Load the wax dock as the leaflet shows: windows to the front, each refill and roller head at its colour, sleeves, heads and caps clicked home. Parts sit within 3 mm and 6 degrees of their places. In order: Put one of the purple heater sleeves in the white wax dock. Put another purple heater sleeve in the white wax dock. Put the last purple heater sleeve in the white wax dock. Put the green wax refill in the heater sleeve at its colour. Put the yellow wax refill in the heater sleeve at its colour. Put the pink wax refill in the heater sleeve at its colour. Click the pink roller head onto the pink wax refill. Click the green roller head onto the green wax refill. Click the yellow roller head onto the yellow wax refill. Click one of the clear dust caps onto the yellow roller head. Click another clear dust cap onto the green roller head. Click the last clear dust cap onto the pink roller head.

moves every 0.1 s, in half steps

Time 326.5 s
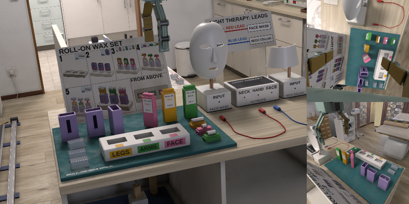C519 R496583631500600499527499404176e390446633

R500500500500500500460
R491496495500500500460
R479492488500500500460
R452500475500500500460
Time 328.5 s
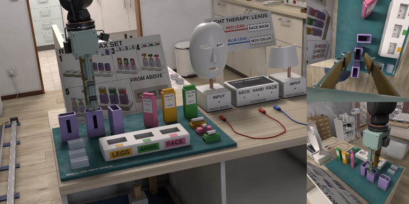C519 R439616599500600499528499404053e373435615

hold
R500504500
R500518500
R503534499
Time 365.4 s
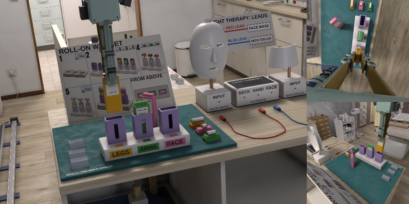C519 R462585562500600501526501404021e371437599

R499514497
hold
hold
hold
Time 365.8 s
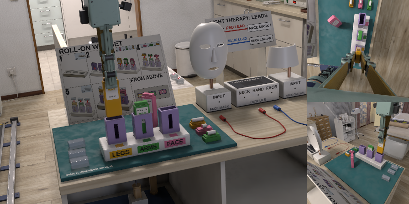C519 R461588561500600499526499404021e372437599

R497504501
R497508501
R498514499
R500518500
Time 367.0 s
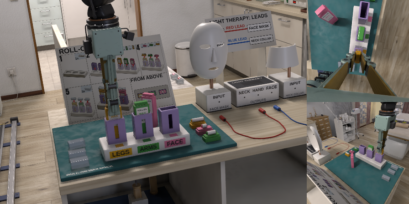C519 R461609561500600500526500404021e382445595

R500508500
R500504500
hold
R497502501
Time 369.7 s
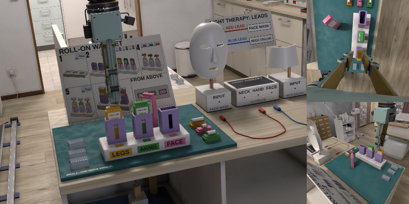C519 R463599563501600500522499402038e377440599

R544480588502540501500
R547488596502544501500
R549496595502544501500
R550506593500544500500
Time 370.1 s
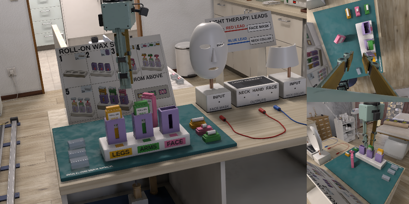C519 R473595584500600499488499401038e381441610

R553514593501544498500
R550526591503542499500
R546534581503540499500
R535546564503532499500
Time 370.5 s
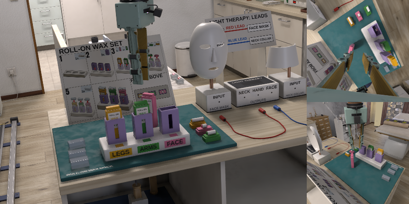C519 R483600603498600498458498409038e390446619

R524552543502520497500
R510544522502510497500
R504530509
hold
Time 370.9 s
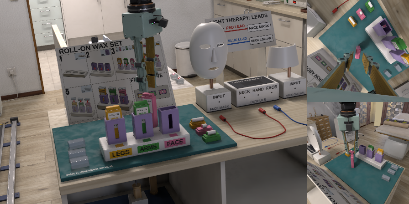C519 R486608609499600498449498414038e395451622

R499504497
hold
hold
R500520500
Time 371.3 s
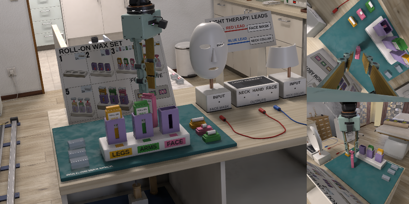C519 R486609609499600499449499414038e395451621

R500538500
R502548501
R502540501
R500526500501502498500
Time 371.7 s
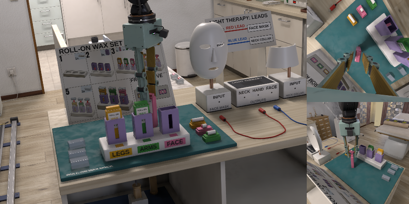C519 R486617609499600499449499414038e399455621

R500516500501502498473
R498506499
hold
R500502500
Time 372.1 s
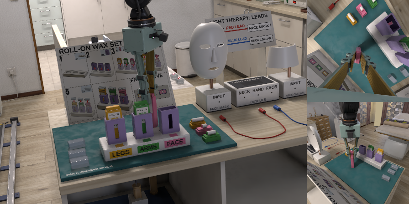C519 R486619609500600500449500414022e400455620

hold
hold
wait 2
R501486498500498500500
R503466495500496500500
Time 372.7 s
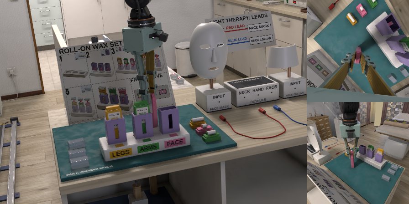C519 R486619609500600500449500414021e399455620

R508438482500488500500
R515420469500478500500
R522414453500468500500
R526418439499462502500
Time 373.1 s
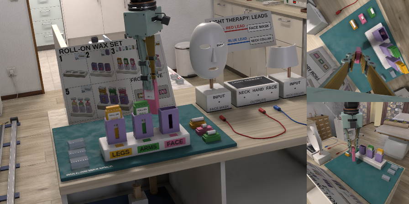C519 R489604603500600500462500407021e394450618

R527428428499456502500
R529434422500452500500
R534442416498448499500
R536452412498446499500
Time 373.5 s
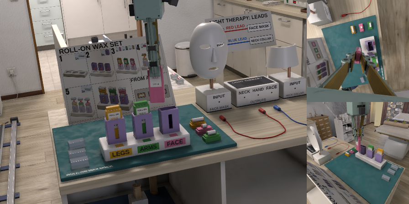C519 R495589587500600500496500400021e393451611

R535474419498450499500
R528494431498460499500
R519512455497476498500
R510520478497488498500
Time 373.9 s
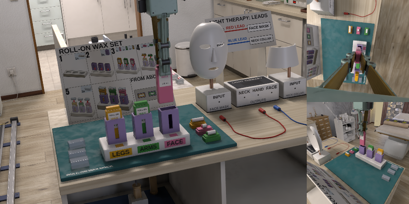C519 R501586574499600501525501403021e397456603

hold
R500504500
hold
R500500500
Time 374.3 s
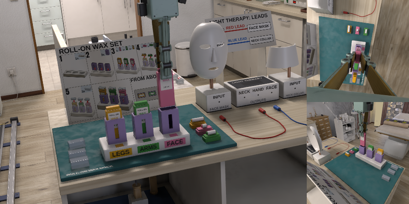C519 R501588573501600499526499404021e397456603

hold
R503506499
R503512499
R503516499500498500500
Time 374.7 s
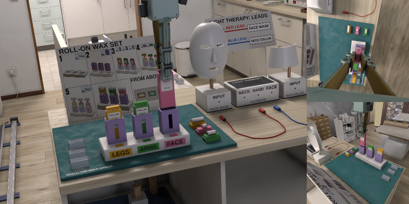C519 R502589573500600499526499404021e398457603

R500518500
R500528500
R500542500
R501560503
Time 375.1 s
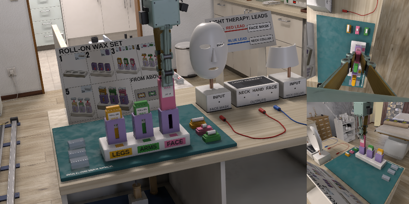C519 R502595573500600499527499404021e400459602

R501570503
R500566500
R498552499
R500530500
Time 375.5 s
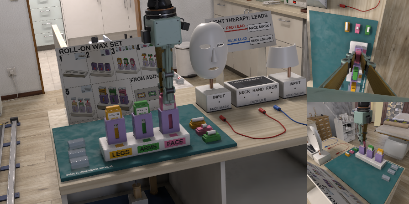C519 R502609573500600499527499404021e404464601

R500516500
R500510500
hold
R500502500
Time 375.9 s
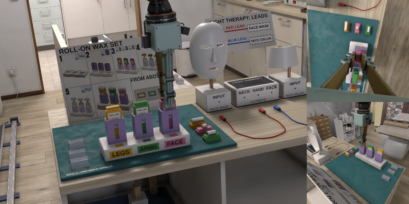C519 R502611573500600499527499404021e405465601

hold
hold
R500504500500500500517
hold
hold
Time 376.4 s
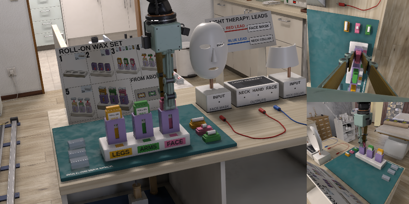C519 R502612573500600499527499404038e405465601

hold
hold
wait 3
R501484498500500500505
R501468498
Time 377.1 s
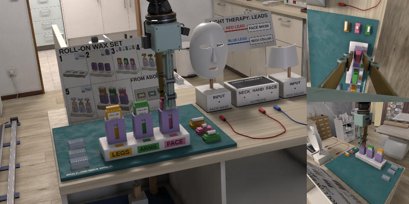C519 R502611573500600499527499404038e405465601

R503446502
R510436506
R529448514500500500497
R545478521
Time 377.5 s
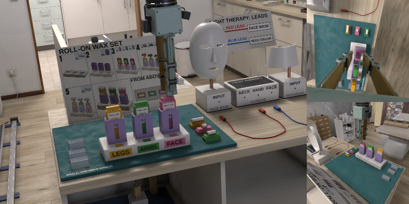C519 R504599574501600499527499404041e402462603

R566520529
R575546534
R576568536
R568582534
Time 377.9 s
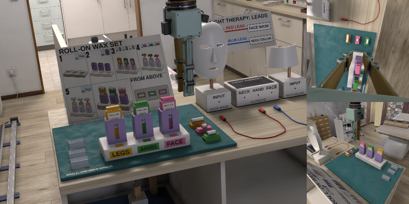C519 R519606580499600499527500404040e414475605

R559588529
R550588522
R533582514
R519572511
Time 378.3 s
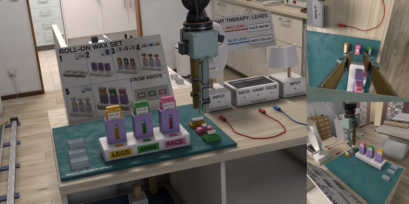C519 R529624585498600499527500404040e425490607

R509552508
R504534505
R501514503
hold
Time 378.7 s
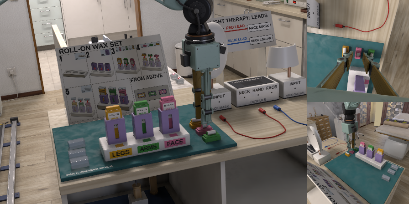C519 R530631586500600499527499404040e427494607

hold
hold
R500518500
R500534500
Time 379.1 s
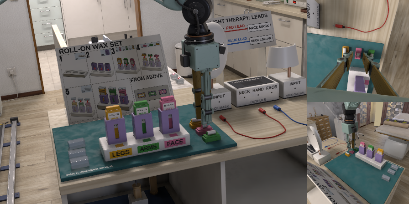C519 R530631586501600499527499404040e427494607

R500544500
R500538500
R501526498
R501516498500500500476
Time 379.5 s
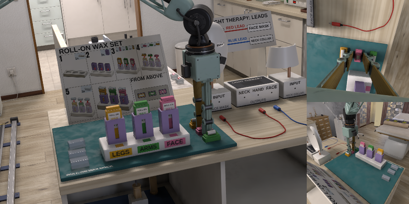C519 R530640586500600499527499404040e429498607

R500506500
R500504500
hold
hold
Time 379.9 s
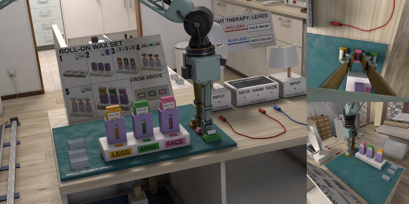C519 R530641586500600499527499404026e429499606

hold
hold
R500482500
R497460501
R494424499
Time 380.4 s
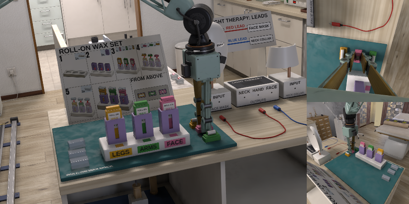C519 R530637586500600499527499404026e428497607

R489400496
R477388492
R467390486
R455396479
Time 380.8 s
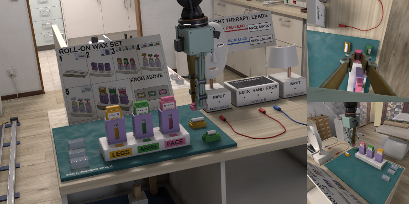C519 R527619585502600499527499404026e419482607

R442400472
R428412466
R419432461
R422468463
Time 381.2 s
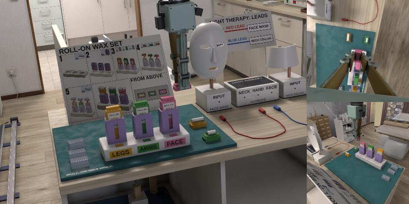C519 R514599579502600499527499404026e406465605

R432500466
R458524476
R482528487
R496518495
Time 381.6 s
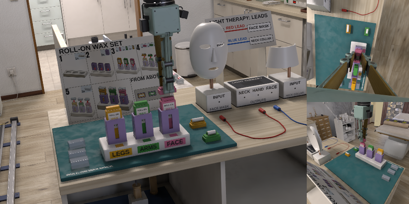C519 R502599573501600500527500404026e401461602

hold
R500500500500500500500
R500502500
hold
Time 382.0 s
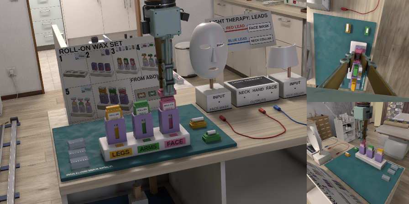C519 R502601573500600500527500404026e402461602

R498504499
R500506500
R500510500
R500512500
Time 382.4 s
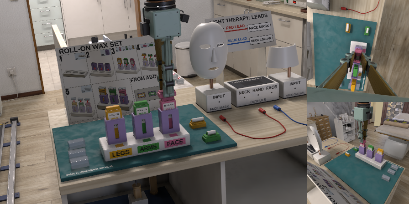C519 R502602573500600500527500404026e402462601

R500512500
R500512500
R498514499
R498518499
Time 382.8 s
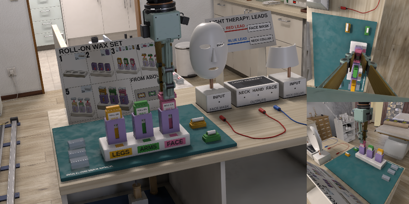C519 R502604573500600500527500404026e403462601

R498520499
R498520499
hold
hold
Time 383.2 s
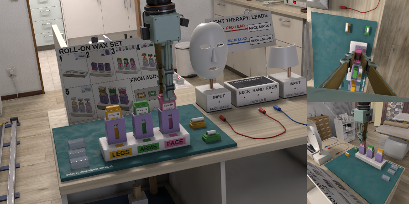C519 R502605573500600500527500404026e403463601

R500508500499500502517
R500504500
hold
hold
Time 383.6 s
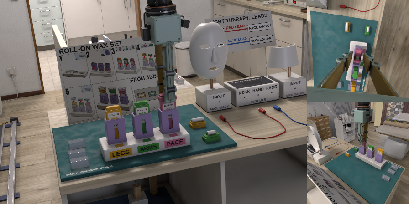C519 R502606572500600499527500404043e403463601

hold
hold
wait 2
R500484500
R502466501
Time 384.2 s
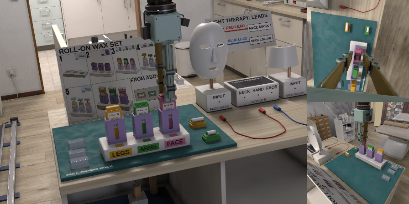C519 R502604573500600499527499404043e403463601

R506444501
R518440501
R538460499
R558492496
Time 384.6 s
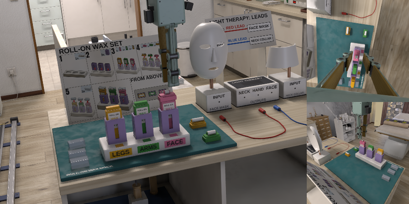C519 R507593573500600499527499404043e402461602

R575536497
R583564497
R578580496
R572588495
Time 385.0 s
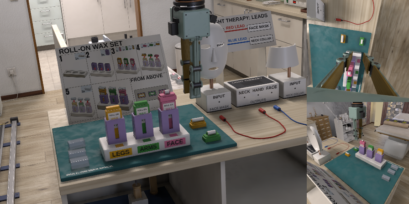C519 R523606572498600500527500404043e416479600

R564592497
R557598500499500495500
R543594501
R530580501
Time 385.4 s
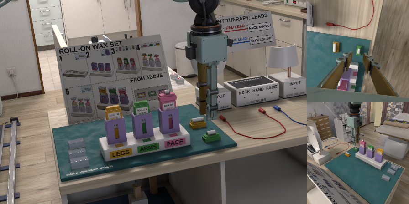C519 R533624572498600500527500404043e427497599

R517558498
R507538500
R502518501
hold
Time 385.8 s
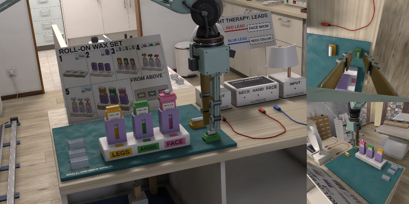C519 R535631572500600499527499404043e429503599

hold
hold
R501518498
R501536498
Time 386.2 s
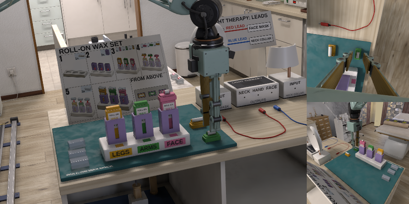C519 R535633572500600499527499404043e429502599

R501546498
R498540499
R497526501
R499516502500500500473
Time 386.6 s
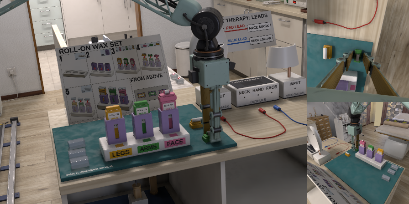C519 R535641571500600499527499404043e431506598

R500504500
R498502499
hold
hold
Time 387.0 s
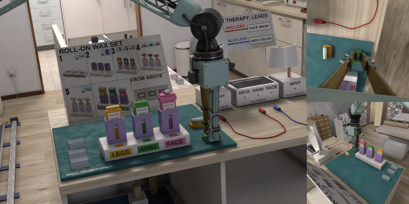C519 R534641571500600499527499404026e431507598

hold
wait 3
R500486500
R498466499
R498434499
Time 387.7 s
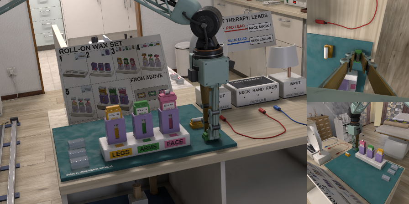C519 R534639571500600499527499404026e430505598

R497414501
R491400500
R482394499
R470396497
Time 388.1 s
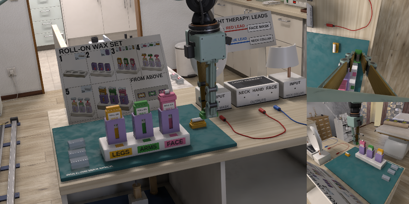C519 R532618571501600499527499404026e424493600

R458402497
R445410496
R432418494501502503500
R421432494
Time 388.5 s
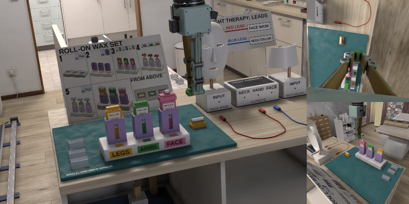C519 R524601570502600499527498404026e413475600

R412448493
R400468494
R395484491
R394506488
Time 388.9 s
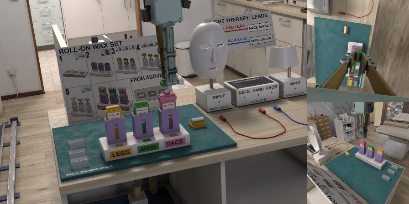C519 R502591569502600499526498404026e398457601

R400522489
R418536490
R439540493
R465538496
